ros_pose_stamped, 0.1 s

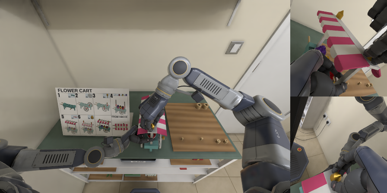R 345 -28 252, 0 -1 -100, -61 79 0, 12, tips 14 32 125, 24 59 126, 7 59 125, -10 41 57, -22 41 52. L 346 -26 155, -8 -96 -26, -100 8 0, 0, tips 17 -35 124, 17 -55 126, 7 -45 63, -10 -43 56, -22 -42 51. Base. Head 0 41. Camera 117 1 609, 75 0 -66, 0 -100 0
right_pose: {position: {x: 0.3447, y: -0.0275, z: 0.2517}, orientation: {x: 0.323, y: -0.947, z: 0.002, w: 0.002}}
right_gripper: {position: 0.0121}
right_thumb: {thumb_x: 0.0136, thumb_y: 0.0321, thumb_z: 0.1246}
right_index: {index_x: 0.0240, index_y: 0.0590, index_z: 0.1256}
right_middle: {middle_x: 0.0066, middle_y: 0.0594, middle_z: 0.1252}
right_ring: {ring_x: -0.0096, ring_y: 0.0413, ring_z: 0.0570}
right_little: {little_x: -0.0216, little_y: 0.0413, little_z: 0.0519}
left_pose: {position: {x: 0.3464, y: -0.0257, z: 0.1549}, orientation: {x: 0.538, y: -0.583, z: 0.413, w: 0.447}}
left_gripper: {position: 0.0003}
left_thumb: {thumb_x: 0.0165, thumb_y: -0.0347, thumb_z: 0.1242}
left_index: {index_x: 0.0173, index_y: -0.0550, index_z: 0.1260}
left_middle: {middle_x: 0.0066, middle_y: -0.0449, middle_z: 0.0625}
left_ring: {ring_x: -0.0101, ring_y: -0.0434, ring_z: 0.0556}
left_little: {little_x: -0.0219, little_y: -0.0422, little_z: 0.0512}
base: {forward: 0.0000, left: 0.0000, turn_left: 0.000}
head: {pan: 0.000, tilt: 0.721}

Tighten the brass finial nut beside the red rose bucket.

right_pose: {position: {x: 0.3446, y: -0.0274, z: 0.2512}, orientation: {x: 0.303, y: -0.953, z: 0.004, w: 0.000}}
right_gripper: {position: 0.0000}
right_thumb: {thumb_x: 0.0174, thumb_y: 0.0451, thumb_z: 0.1214}
right_index: {index_x: 0.0231, index_y: 0.0531, index_z: 0.1236}
right_middle: {middle_x: 0.0064, middle_y: 0.0547, middle_z: 0.1233}
right_ring: {ring_x: -0.0096, ring_y: 0.0417, ring_z: 0.0562}
right_little: {little_x: -0.0212, little_y: 0.0413, little_z: 0.0520}
left_pose: {position: {x: 0.3464, y: -0.0261, z: 0.1550}, orientation: {x: 0.538, y: -0.584, z: 0.413, w: 0.447}}
left_gripper: {position: 0.0000}
left_thumb: {thumb_x: 0.0191, thumb_y: -0.0517, thumb_z: 0.1182}
left_index: {index_x: 0.0192, index_y: -0.0378, index_z: 0.1187}
left_middle: {middle_x: 0.0066, middle_y: -0.0449, middle_z: 0.0624}
left_ring: {ring_x: -0.0103, ring_y: -0.0437, ring_z: 0.0554}
left_little: {little_x: -0.0213, little_y: -0.0417, little_z: 0.0515}
base: {forward: 0.0000, left: 0.0001, turn_left: 0.000}
